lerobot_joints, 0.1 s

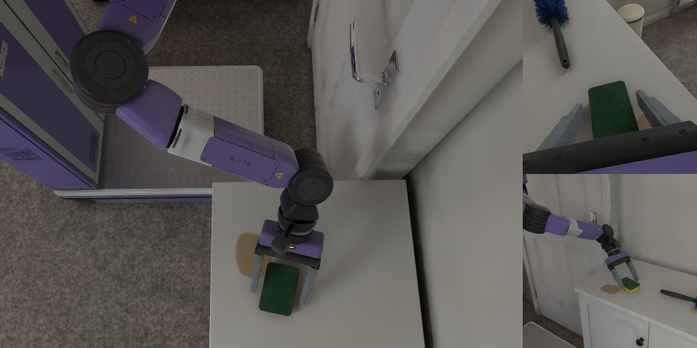R joints 120 88 -114 103 37 -73 -74, 397 -632 38, -17 -65 -74, -97 25 0, 86. Torso joints 380. Camera 365 -681 941, 0 30 -95, 100 -1 0
{"j1.pos": 119.6, "j2.pos": 88.0, "j3.pos": -114.5, "j4.pos": 103.2, "j5.pos": 37.2, "j6.pos": -73.2, "j7.pos": -73.9, "grip.pos": 78, "t1.pos": 380.1}

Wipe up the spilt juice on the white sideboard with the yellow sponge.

{"j1.pos": 119.6, "j2.pos": 88.0, "j3.pos": -114.4, "j4.pos": 103.1, "j5.pos": 37.3, "j6.pos": -73.2, "j7.pos": -73.9, "grip.pos": 78, "t1.pos": 380.1}
